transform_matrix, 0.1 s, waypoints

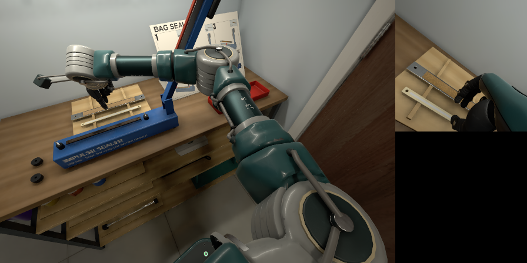R 691 -63 89, 4 1 -100, 99 -16 4, 20, tips 15 29 124, 24 65 125, 6 64 125, -10 40 65, -21 39 59. Base. Camera 115 -50 476, 51 -40 -77, -62 -79 0
matrix: 0.163 0.986 0.039 0.691 0.986 -0.164 0.013 -0.063 0.020 0.036 -0.999 0.089; gripper: 0.020; thumb: 0.015 0.029 0.124; index: 0.024 0.065 0.125; middle: 0.006 0.064 0.125; ring: -0.010 0.040 0.065; little: -0.021 0.039 0.059
base: 0.000 0.000 0.000

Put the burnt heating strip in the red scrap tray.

matrix: 0.168 0.985 0.026 0.602 0.986 -0.168 0.002 -0.036 0.007 0.025 -1.000 0.118; gripper: 0.024; thumb: 0.015 0.027 0.124; index: 0.024 0.066 0.125; middle: 0.006 0.067 0.125; ring: -0.010 0.040 0.066; little: -0.021 0.039 0.060
